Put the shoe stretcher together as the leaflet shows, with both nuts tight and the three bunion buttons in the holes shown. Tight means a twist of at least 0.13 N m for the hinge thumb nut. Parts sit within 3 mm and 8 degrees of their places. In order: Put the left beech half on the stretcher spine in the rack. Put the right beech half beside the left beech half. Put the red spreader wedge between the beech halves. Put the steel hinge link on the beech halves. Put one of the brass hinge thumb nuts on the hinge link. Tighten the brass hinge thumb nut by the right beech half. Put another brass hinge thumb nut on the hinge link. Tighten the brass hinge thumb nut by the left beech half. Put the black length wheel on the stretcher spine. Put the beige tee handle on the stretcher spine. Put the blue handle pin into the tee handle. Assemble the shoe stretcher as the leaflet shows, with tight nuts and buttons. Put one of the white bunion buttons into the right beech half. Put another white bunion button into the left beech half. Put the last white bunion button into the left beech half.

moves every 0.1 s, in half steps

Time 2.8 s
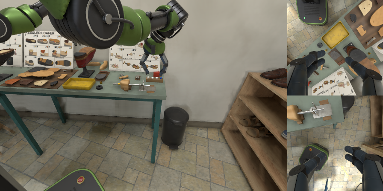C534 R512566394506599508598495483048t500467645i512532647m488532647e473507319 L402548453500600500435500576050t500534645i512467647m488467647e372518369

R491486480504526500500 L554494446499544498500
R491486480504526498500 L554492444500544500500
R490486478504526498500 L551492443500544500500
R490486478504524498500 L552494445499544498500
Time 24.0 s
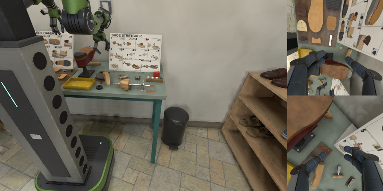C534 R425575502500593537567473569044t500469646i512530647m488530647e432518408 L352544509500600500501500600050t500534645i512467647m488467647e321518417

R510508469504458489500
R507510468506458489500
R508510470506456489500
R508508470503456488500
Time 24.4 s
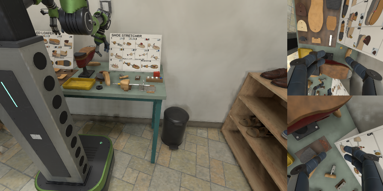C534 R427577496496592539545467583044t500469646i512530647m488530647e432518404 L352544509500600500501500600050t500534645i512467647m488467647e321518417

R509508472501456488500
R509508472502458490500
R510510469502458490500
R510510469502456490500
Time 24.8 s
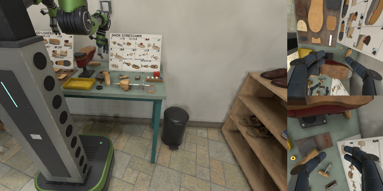C534 R429578491491592538519464591044t500469646i512530647m488530647e432517400 L352544510500600500501500600050t500534645i512467647m488467647e321518417

R510510469504456489500
R509510472504456489500
R508508474502462490500
R504504485
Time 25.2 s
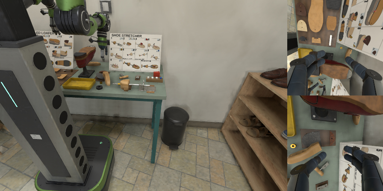C534 R430580486486592537493462592044t500469646i512530647m488530647e432516397 L352544509500600500501500600050t500534645i512467647m488467647e321518417

hold
hold
hold
R501504488500484496500
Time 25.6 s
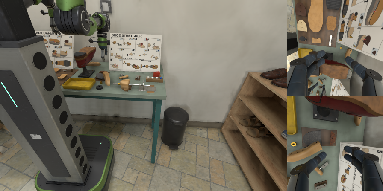C534 R430580486487592537490462592044t500469646i512530647m488530647e432516396 L352544510500600500501500600050t500534645i512467647m488467647e321518417

R504508480502468490500
R508510474501458488500
R510510473501456488500
R510510473502456490500
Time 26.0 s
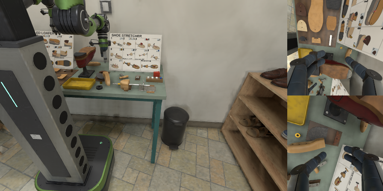C534 R432582482484593534465463586044t500469646i512530647m488530647e432516393 L352544509500600500501500600050t500534645i512467647m488467647e321518417

R509510472502456490500
R509510472500456491500
R508510474499456489500
R508510474499456489500
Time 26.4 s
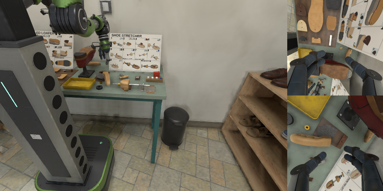C534 R434584478480594529441465573044t500469646i512530647m488530647e432515389 L352544509500600500501500600050t500534645i512467647m488467647e321518417

R508510474501456488500
R509510476501456488500
R507512477499458489500
R507512477499458489500
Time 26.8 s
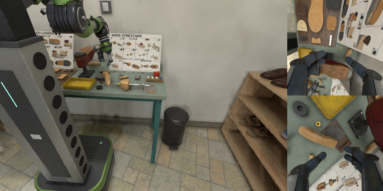C534 R435586474479595523421470554044t500469646i512530647m488530647e433513386 L352544509500600500501500600050t500534645i512467647m488467647e321518417

R508512479500458491500
R507512477500456491500
R507514477500456491500
R505514478501456488500
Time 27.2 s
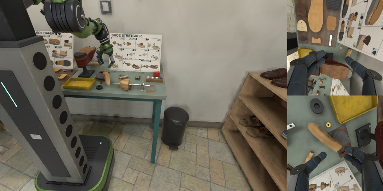C534 R437589470479596517408475530044t500469646i512530647m488530647e433512382 L352544509500600500501500600050t500534645i512467647m488467647e321518417

R505514478501456488500
R505514478499456489500
R506512480500456491500
R505512478500456491500
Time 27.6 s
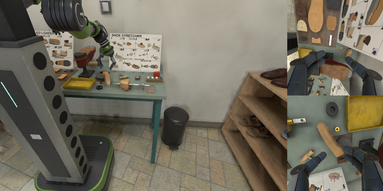C534 R438591466481598511402481504044t500469646i512530647m488530647e434511378 L352544509500600500501500600050t500534645i512467647m488467647e321518417

R505514478500458491500
R507516481500458491500
R506520484500458491500
R502530490500460491500
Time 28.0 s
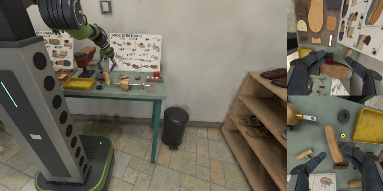C534 R439595463484599506404486478044t500469646i512530647m488530647e435509375 L352544509500600500501500600050t500534645i512467647m488467647e321518417

R498540492500466491500
R495550498500478496500
R492554502
R491550504
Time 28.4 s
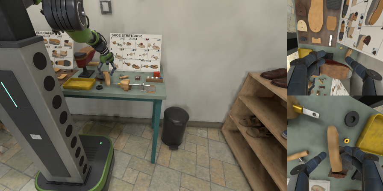C534 R438604463486599504407488465044t500469646i512530647m488530647e436510376 L352544509500600500501500600050t500534645i512467647m488467647e321518417

R492540502
R496524500
hold
hold
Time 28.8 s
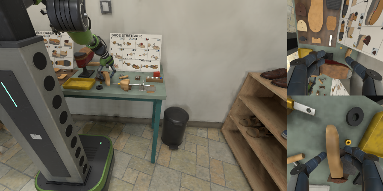C534 R437608464486599505407489465044t500469646i512530647m488530647e437511379 L352544509500600500501500600050t500534645i512467647m488467647e321518417

hold
R502500499t500504500i500495500m500495500
R504500500499502498500t500505500i500494500
Rt500505500m500495500
Rt500505500i500494500m500495500
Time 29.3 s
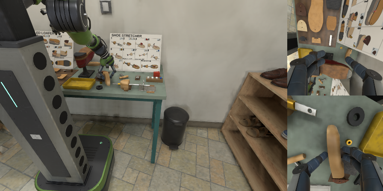C534 R438608464487599504406489466034t500474646i512525647m488525647e437511379 L352544509500600500501500600050t500534645i512467647m488467647e321518417

Rt500505500i500494500m500495500
Rt500505500i500494500m500495500
Rt500505500i500494500m500495500
Rt500501500i500499500m500495500
Rt500505498i500495498m500496498
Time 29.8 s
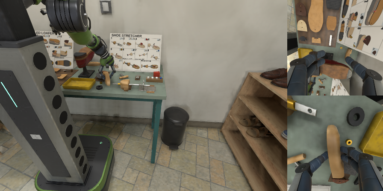C534 R438608464487599504406489466026t500478646i512520647m488520647e437511379 L352544509500600500501500600050t500534645i512467647m488467647e321518417

Rt500516494i500487495m500488496
Rt500526488i500480492m500481492
Rt500528486i500477490m500479491
hold
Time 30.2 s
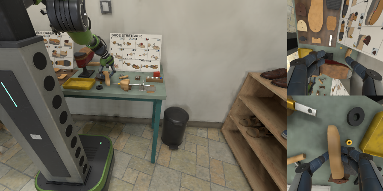C534 R438608464487599504406489466021t500481644i512520647m488519646e437511379 L352544509500600500501500600050t500534645i512467647m488467647e321518417

Rt500525488i500476490
Rm500479492
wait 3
R500496500
R502492499
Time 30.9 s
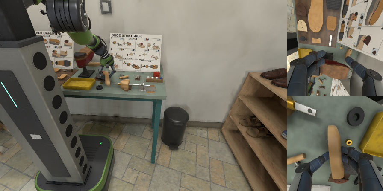C534 R438608464487599504407489466021t500481644i512520647m488519646e437511379 L352544509500600500501500600050t500534645i512467647m488467647e321518417

R504488498501500502500
R505486497500500504500
R507490497496502511500
R513494499492502517500
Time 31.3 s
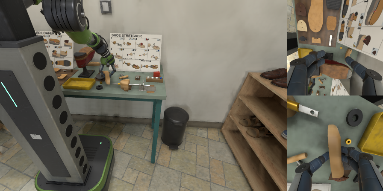C534 R439606464484599504407486467021t500481644i512520647m488518646e434510378 L352544509500600500501500600050t500534645i512467647m488467647e321518417

R513498500490502522500
R513498500489502525500
R513500499489502525500
R513500499491502524500
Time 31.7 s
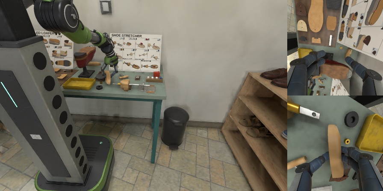C534 R441606463470595498410470469021t500481644i512520647m488518646e426512382 L352544509500600500501500600050t500534645i512467647m488467647e321518417

R511500499491502524500
R510500498490502522500
R511500499489502523500
R510502498489502525500
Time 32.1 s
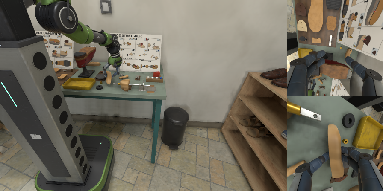C534 R442606463456590493415456473021t500481644i512520647m488518646e422514389 L352544509500600500501500600050t500534645i512467647m488467647e321518417

R511504499489502525500
R508508498489502525500
R508510498489502523500
R506510499489502523500
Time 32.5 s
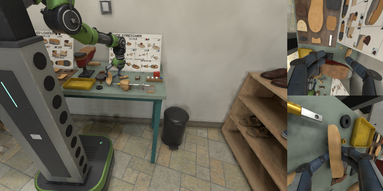C534 R443608463443581488422441477021t500481644i512520647m488518646e422516398 L352544510500600500501500600050t500534645i512467647m488467647e321518417

R505510497490502522500
R505510497492502521500
R505510497494502516500
R504506498494502511500
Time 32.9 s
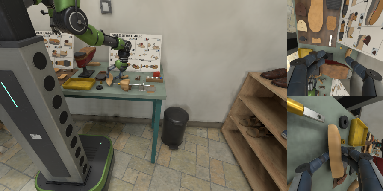C534 R444610463432572484430430482021t500481644i512520647m488518646e425518406 L352544510500600500501500600050t500534645i512467647m488467647e321518417

hold
R499500498499500503500
Rt500524489i500475489
hold
hold
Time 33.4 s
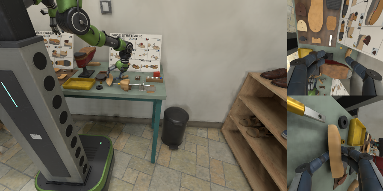C534 R444610463430570484432428483021t500481644i512519647m488518646e426518407 L352544509500600500501500600050t500534645i512467647m488467647e321518417

hold
R501502497
hold
R501504497
hold
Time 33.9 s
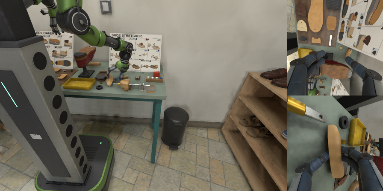C534 R444611463430570483433428483021t500481644i512519647m488518646e426518408 L352544510500600500501500600050t500534645i512467647m488467647e321518417

R499502498
R499502498
hold
R500504500
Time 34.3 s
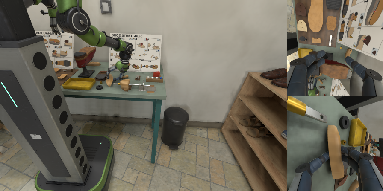C534 R444611463430570484433428483021t500481644i512519647m488518646e427518408 L352544509500600500501500600050t500534645i512467647m488467647e321518417

R499498498
hold
R499498498
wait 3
Rt500516494i500483493m500486495
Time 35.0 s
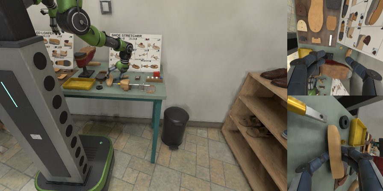C534 R444611463430570484433428483021t500481644i512519647m488518646e426518408 L352544509500600500501500600050t500534645i512467647m488467647e321518417

R502498499t500504499i500496499m500497499
Rt500499500i500501500m500501500
R503496501t500498500i500503500m500502500
R504498500t500497500i500503500m500503500
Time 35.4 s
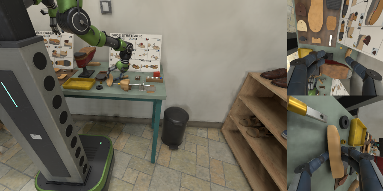C534 R445611463430570484432428483026t500478645i512522647m488521646e427518408 L352544510500600500501500600050t500534645i512467647m488467647e321518417

R507498501t500495500i500506500m500505500
R509498500t500494500m500506500
R509498500t500495501
R511498499
